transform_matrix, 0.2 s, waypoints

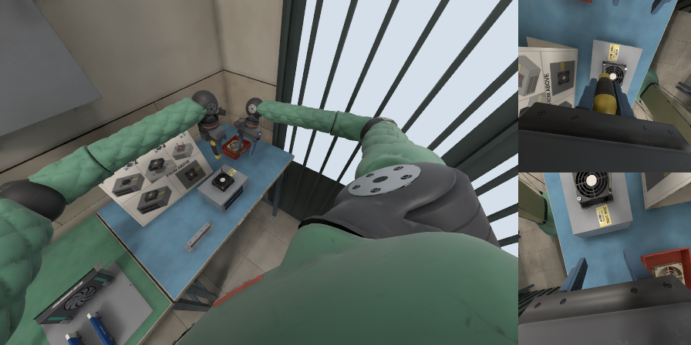R 679 -401 164, -11 41 -91, 96 28 1, 66. L 675 -254 254, 0 -1 -100, -98 -22 0, 29. Base. Head -38 50. Camera 124 -55 769, 50 -39 -77, -62 -79 0
right matrix: -0.261 0.959 -0.108 0.679 0.867 0.282 0.411 -0.401 0.425 0.014 -0.905 0.164; gripper: 0.066
left matrix: 0.219 -0.976 0.001 0.675 -0.976 -0.219 -0.010 -0.254 0.010 0.001 -1.000 0.254; gripper: 0.029
base: 0.000 0.000 0.000
head: -0.664 0.872

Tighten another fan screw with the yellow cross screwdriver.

left matrix: 0.168 -0.986 -0.002 0.675 -0.986 -0.168 -0.008 -0.253 0.007 0.003 -1.000 0.249; gripper: 0.000
